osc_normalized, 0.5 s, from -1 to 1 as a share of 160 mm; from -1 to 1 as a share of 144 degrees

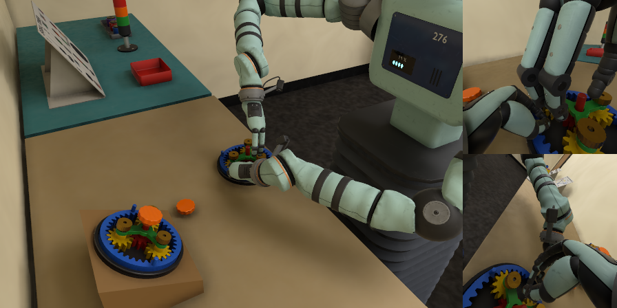R 381 -156 89, 1 0 -100, 41 91 0, 35, tips 13 15 105, 18 63 105, 4 64 106. L 422 -158 17, -34 -60 -72, -87 49 0, 0, tips 14 -35 103, 14 -44 104, 6 -37 58. Base. Camera 765 490 620, -35 -72 -60, -90 44 0

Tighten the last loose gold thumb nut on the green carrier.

[-0.002, 0.001, 0.019, 0.000, 0.000, 0.000, 0.11, 0.000, 0.000, 0.000, 0.000, 0.000, 0.000, 0.000, 0.000, 0.000, 0.000, 0.000, 0.000, 0.000, 0.000, 0.000, 1.00, -0.008, 0.043, 0.019, -0.011, -0.045, 0.018, 0.001, -0.003, -0.008, 0.000, 0.000, 0.000]
